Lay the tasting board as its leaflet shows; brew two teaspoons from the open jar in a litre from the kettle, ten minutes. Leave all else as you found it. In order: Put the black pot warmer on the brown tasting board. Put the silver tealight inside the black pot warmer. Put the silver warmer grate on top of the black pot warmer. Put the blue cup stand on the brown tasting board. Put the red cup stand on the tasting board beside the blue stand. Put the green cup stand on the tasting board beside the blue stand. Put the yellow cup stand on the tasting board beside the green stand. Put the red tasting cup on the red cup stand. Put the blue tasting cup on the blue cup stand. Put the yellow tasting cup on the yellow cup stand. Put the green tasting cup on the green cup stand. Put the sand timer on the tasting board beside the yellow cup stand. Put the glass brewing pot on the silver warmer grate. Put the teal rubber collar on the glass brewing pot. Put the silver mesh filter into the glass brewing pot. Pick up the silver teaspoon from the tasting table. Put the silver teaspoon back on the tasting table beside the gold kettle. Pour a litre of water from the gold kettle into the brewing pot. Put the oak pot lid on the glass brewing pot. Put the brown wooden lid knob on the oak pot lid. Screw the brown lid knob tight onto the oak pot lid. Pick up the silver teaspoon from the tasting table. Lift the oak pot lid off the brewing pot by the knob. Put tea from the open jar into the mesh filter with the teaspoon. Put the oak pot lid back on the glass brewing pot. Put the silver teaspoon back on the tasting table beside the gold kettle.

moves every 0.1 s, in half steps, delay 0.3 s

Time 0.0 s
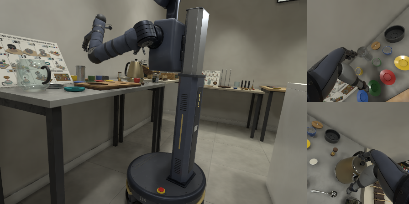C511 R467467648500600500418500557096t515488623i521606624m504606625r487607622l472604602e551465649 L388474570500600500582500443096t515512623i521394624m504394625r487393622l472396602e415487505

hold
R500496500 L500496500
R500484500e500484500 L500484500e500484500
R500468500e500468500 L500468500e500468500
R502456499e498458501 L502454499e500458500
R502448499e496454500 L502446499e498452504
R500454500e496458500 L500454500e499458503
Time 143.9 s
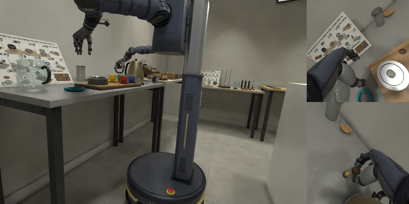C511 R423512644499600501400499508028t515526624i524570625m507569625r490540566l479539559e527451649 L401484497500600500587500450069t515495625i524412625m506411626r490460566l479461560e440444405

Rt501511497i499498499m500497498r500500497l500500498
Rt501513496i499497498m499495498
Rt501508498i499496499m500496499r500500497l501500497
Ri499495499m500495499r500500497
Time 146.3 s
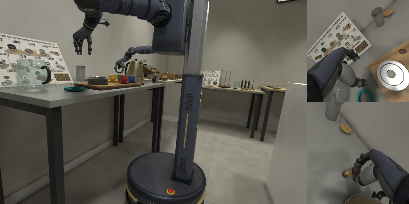C511 R423512644499600501400499508023t515528624i523566625m506566625r489542556l478542551e527451649 L401484497500600500587500450069t515495625i524412625m506411626r490460566l479461560e440444405

hold
hold
hold
hold
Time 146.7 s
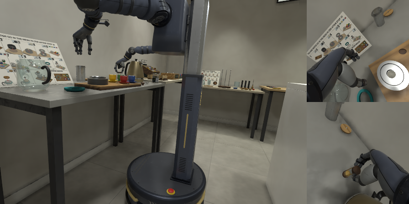C511 R423512644499600501400499508023t515528624i523566625m506566625r489542556l478542551e527451649 L401484497500600500587500450069t515495625i524412625m506411626r490460566l479461560e440444405

hold
hold
hold
hold
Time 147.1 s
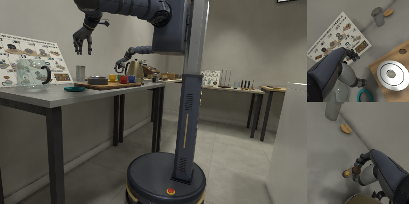C511 R423512644499600501400499508023t515528624i523566625m506566625r489542556l478542551e527451649 L401484497500600500587500450069t515495625i524412625m506411626r490460566l479461560e440444405

hold
hold
R500498500
R500494500
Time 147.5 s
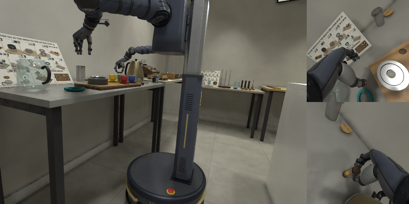C511 R423512644499600501400499508023t515528624i523566625m506566625r489542556l478542551e527451649 L401484497500600500587500450069t515495625i524412625m506411626r490460566l479461560e440444405

R502478499
R500462493
R499440468
R495422444
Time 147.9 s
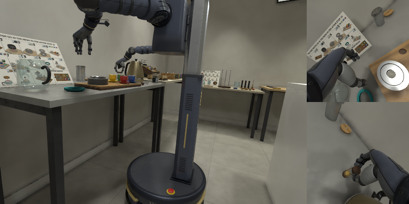C511 R423511644499600501400499508023t515528624i523566625m506566625r489542556l478542551e527450649 L401484497500600500587500450069t515495625i524412625m506411626r490460566l479461560e440444405

R494414430
R494416426t501511497i500496499m499494497r500501500e477480501
R492424420t501513496i500495499e468482499
R492434413m500493497e463486497
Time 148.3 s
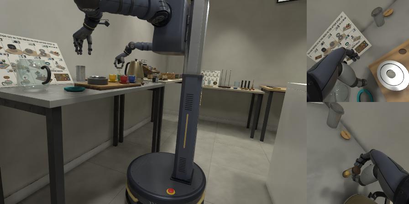C511 R423496636499600501400499508023t515528624i523566625m506566625r489542556l478542551e526447650 L401484497500600500587500450069t515495625i524412625m506411626r490460566l479461560e440444405

R491448407e450492491
R491460399e442496487
R489472393e434498482
R490482390
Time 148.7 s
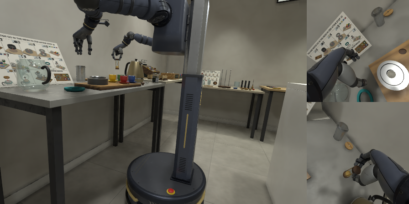C511 R422482620499600501400499508022t515529624i524566625m506566625r490543556l478542551e520444649 L401484497500600500587500450069t515495625i524412625m506411626r490460566l479461560e440444405

R490492390
R490502390
R491512392
R489522393
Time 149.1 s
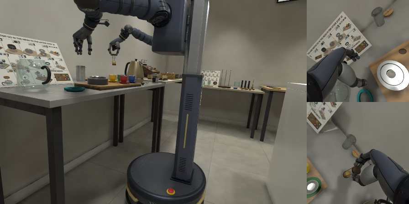C511 R420475597499600501400499508022t515528624i524566625m506566625r490543556l478542551e506444645 L401484497500600500587500450069t515495625i524412625m506411626r490460566l479461560e440444405

R492534397e431520447
R492544401498500501500e439524444
R491556407e447532441
R492564413e454536442
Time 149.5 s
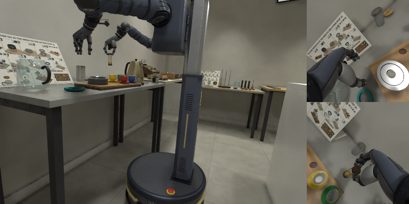C511 R418478573499600501400499508022t515528624i524566625m506566625r490543556l478542551e489447635 L401484497500600500587500450069t515495625i524412625m506411626r490460566l479461560e440444405

R493570422
R495570432
R498554452
R498534471
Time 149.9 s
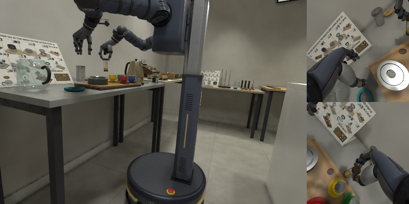C511 R416492550499600500400499508022t515528624i524566625m506566625r490543556l478542551e475456619 L401484497500600500587500450069t515495625i524412625m506411626r490460566l479461560e440444405

R499516487
hold
hold
hold
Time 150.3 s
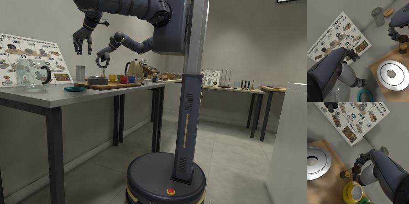C511 R415502541499600500400499508022t515528624i524566625m506566625r490543556l478542551e472461613 L401484497500600500587500450069t515495625i524412625m506411626r490460566l479461560e440444405

hold
R501502502
R503508501499500503500
R504514500
R506518501499500503500
R503520501499500503500
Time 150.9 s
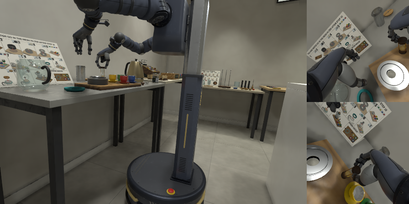C511 R415502541499600500400499508022t515528624i524566625m506566625r490543556l478542551e472461613 L401484497500600500587500450069t515495625i524412625m506411626r490460566l479461560e440444405

R502518499
R500514500
R500508500
hold
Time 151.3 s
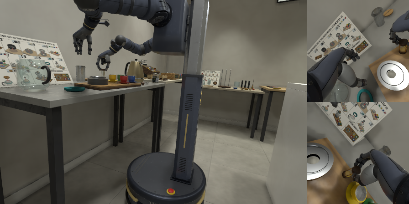C511 R415507541497600500400497508022t515528624i524566625m506566625r490543556l478542551e474464614 L401484497500600500587500450069t515495625i524412625m506411626r490460566l479461560e440444405

hold
hold
Rt500506499i499497500m500497499 L494502490i500499500
Rt500501500i500499500m500499500 L484506475500496500500t500502500i500497500m500498500
Rt500498500i500501500m500501500 L474508450500492500500
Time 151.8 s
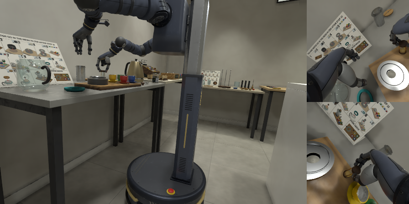C511 R415508541497600500400497508022t515528624i524566625m506566625r490543556l478542551e474465613 L401484497500600500587500450069t515495625i524412625m506411626r490460566l479461560e440444405

R500494500t500498500i500503500m500503500 L464508431500490500500t500504500i500495500m500495500
R500470500t500497500i500504500m500504500 L455508422500484500500t500505500i500495500m500495500
R501450502t500493500i500508500m500507500r500499502l500499501e489470505 L454508420500480500500
R505458511t500493500r501497503l501497503 L454506420500480500500t500506500i500495500m500495500
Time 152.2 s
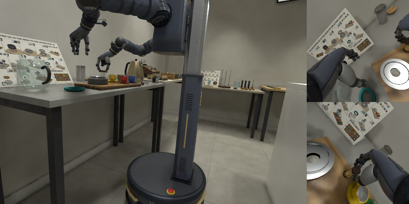C511 R415508541497600499400497508026t515526624i524567625m506568625r490543556l478542551e474465614 L396485489500600500589500454072t515497625i524409625m506410626r490460566l479461560e446442400

R510474527r500498506l500499504 L453506418498480501500i500495500m500495500
R520484551500498500500m500502500r500499504l501499503 L453506418498480501500t500506500i500494500m500494500
R528486575l501500506 L454506420500480500500i500496500m500495500
R534488587501496497500r500500502 L454508420500478500500t500506499i500495499m500493500
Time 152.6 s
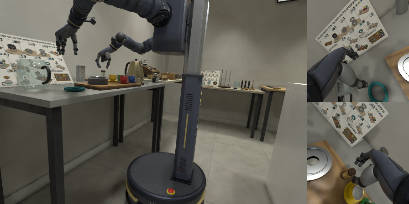C511 R416500542496600500400496508038t515521624i524574626m507574625r490541558l478540552e473460615 L388487473500600500594500465083t515502625i524404625m506404626r490460566l479461560e452439395

R536492591t500499500r500500502e572476573 L454510420498478501500
R534496592501496497500r500500502 L455514422498484501500
R533498590501496497500r500500502 L460516426498488501500
R535500589499496498500r500500502 L470516445500492500500i500499500
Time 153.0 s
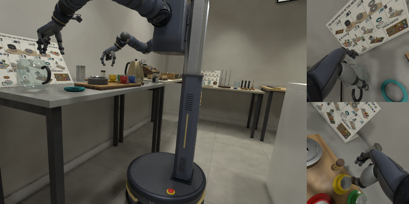C511 R422497559497600500400497506042t515518624i524575625m507576625r490540563l479539559e488456632 L376489453500600500598500482096t515510624i524396625m507396626r490460566l479461560e458436391

R536502591499496498500r500500502 L483514468500494500500
R534504592501496497500 L493508488
R534506592501496497500e590466533
R534510587
